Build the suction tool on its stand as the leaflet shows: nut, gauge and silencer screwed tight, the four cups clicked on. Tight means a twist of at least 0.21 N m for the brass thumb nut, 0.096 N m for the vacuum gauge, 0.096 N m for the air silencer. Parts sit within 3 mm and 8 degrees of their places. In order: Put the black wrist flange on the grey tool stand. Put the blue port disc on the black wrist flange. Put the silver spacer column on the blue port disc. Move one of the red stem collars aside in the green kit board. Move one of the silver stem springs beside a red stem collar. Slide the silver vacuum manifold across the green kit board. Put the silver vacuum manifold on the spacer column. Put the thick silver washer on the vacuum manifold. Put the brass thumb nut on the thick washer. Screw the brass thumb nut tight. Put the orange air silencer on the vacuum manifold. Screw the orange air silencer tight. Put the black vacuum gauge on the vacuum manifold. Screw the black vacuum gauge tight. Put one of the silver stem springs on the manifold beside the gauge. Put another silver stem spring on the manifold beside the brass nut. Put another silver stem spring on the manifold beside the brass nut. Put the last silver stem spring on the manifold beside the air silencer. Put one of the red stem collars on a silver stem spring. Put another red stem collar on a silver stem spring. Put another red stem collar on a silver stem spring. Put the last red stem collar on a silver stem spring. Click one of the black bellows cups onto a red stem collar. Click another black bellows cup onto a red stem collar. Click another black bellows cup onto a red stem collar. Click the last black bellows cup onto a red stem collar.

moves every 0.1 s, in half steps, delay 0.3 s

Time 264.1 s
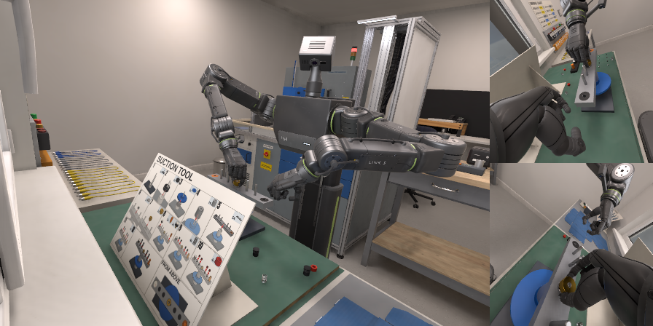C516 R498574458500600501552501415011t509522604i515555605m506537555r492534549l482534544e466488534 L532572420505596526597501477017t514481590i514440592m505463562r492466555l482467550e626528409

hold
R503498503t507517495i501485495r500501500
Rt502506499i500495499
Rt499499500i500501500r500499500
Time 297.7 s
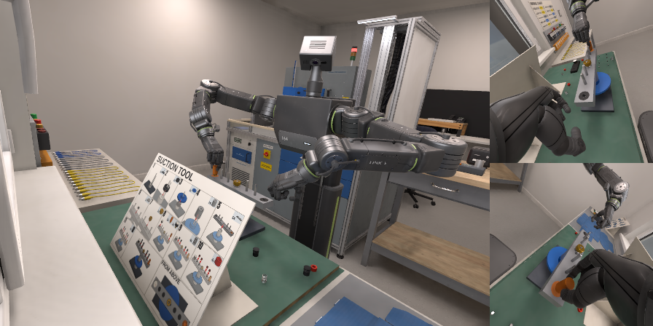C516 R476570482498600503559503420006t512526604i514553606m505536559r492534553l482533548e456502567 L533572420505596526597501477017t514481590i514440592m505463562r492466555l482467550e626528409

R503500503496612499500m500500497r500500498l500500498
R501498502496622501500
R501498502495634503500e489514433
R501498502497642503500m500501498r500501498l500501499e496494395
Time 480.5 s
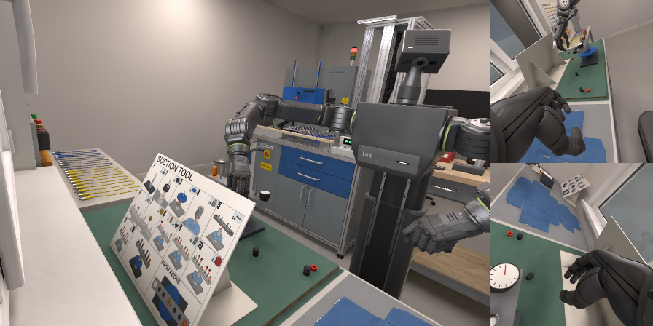C516 R501572421498600500512501401019t512523604i520555605m505555605r492534555l482533550e521512512 L600572368505596526598501478017t514481590i514440592m505463562r492466555l482467550e693528358

B508463501
R491502510499500498500 B511452501
B513444500
B515439500
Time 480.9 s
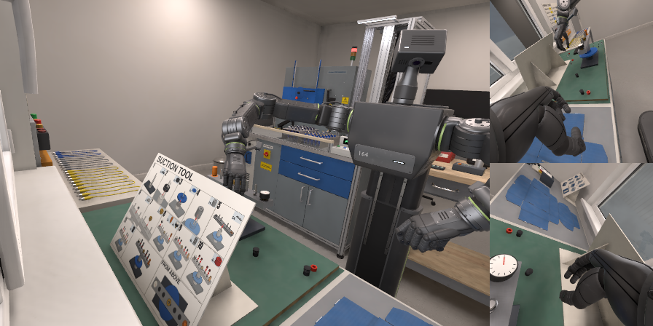C516 R497571424498600501512501401019t512523604i520555605m505555605r492534555l482533550e517512515 L595572371505596526598501478017t514481590i514440592m505463562r492466555l482467550e689528361

B515436501
B515436501
B515440501
B513446500
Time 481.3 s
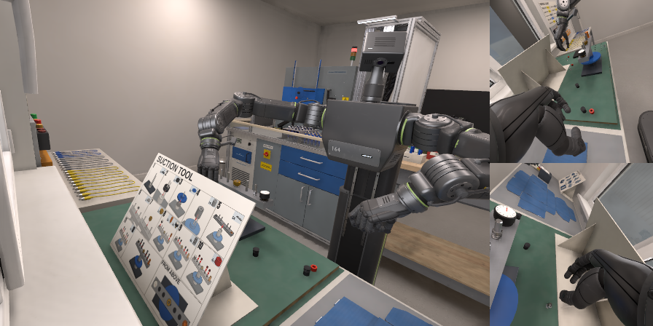C516 R476572438499600500512500401019t512523604i520555605m505555605r492534555l482533550e499512528 L574572386505596526598501478017t514481590i514440592m505463562r492466555l482467550e671528374

B511454500
B508465500
B506477500
hold
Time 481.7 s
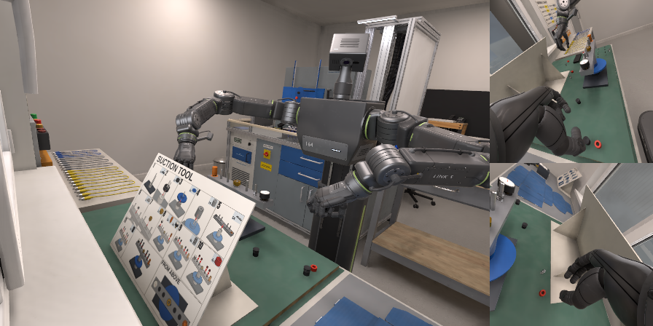C516 R455572452499600500513500401019t512523604i520555605m505555605r492534555l482533550e477512542 L554572400505596526598500478017t514481590i514440592m505463562r492466555l482467550e650528389

hold
R507498498
hold
hold
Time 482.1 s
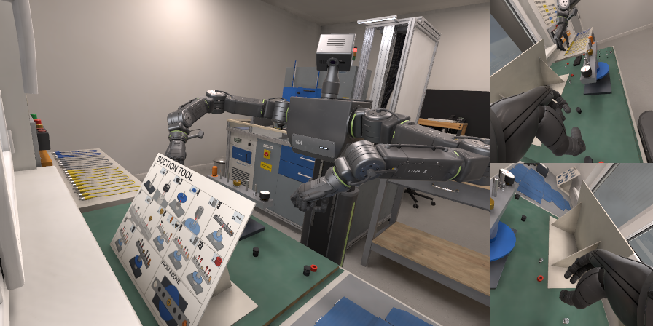C516 R448572457499600500513500401019t512523604i520555605m505555605r492534555l482533550e468512548 L547572405505596526598500478017t514481590i514440592m505463562r492466555l482467550e641528395

hold
hold
hold
hold
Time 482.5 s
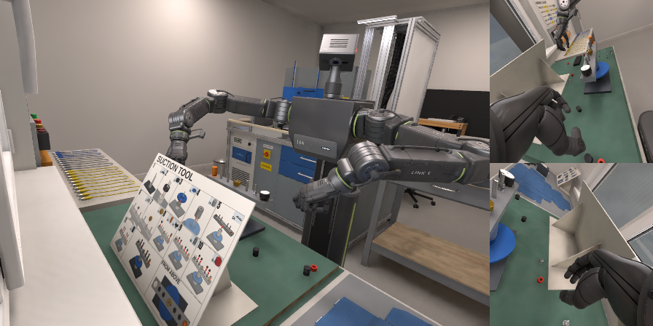C516 R449572456499600500513500401019t512523604i520555605m505555605r492534555l482533550e468512548 L548572404505596526598501478017t514481590i514440592m505463562r492466555l482467550e641528395

R523524475500494500500t500499500i500502500m500501500
R541552449500488500500
R559574427501482498500
R566580419501478498500
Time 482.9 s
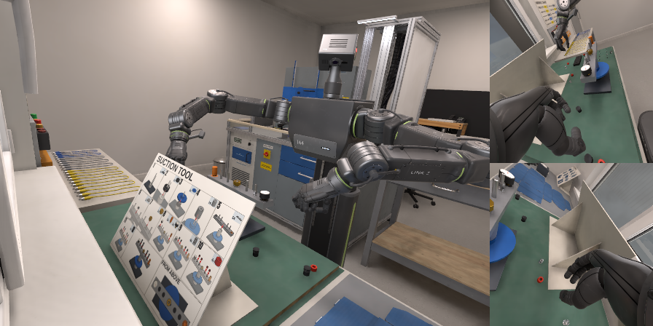C516 R449572456499600500513500401019t512523604i520555605m505555605r492534555l482533550e468512548 L548572404505596526598501478017t514481590i514440592m505463562r492466555l482467550e641528395

R570582418499478498500e511550408
R570580420498478499500e517550407
R560572434498484499500
R545558450498488499500
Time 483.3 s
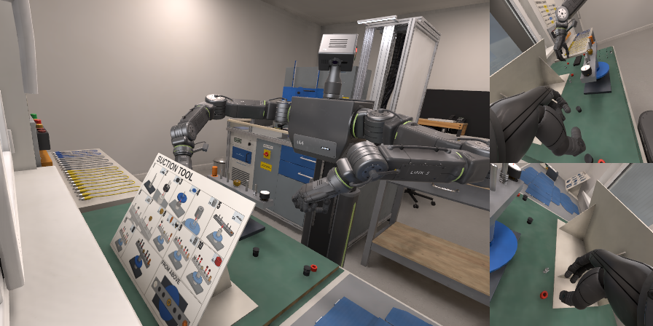C516 R456582447500600501521501402021t512523604i520557605m505556605r492534555l482533550e468517538 L547572404505596526598501478017t514481590i514440592m505463562r492466555l482467550e641528395

R527546470
R512536487500496500500
R505522497
hold
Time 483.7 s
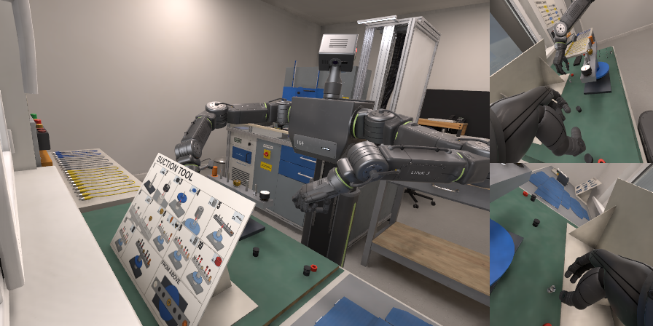C516 R466594434501600501531500405021t512523604i520557605m505556605r492534555l482533550e471525525 L548572404505596526598501478017t514481590i514440592m505463562r492466555l482467550e641528395

R501502502
hold
hold
hold
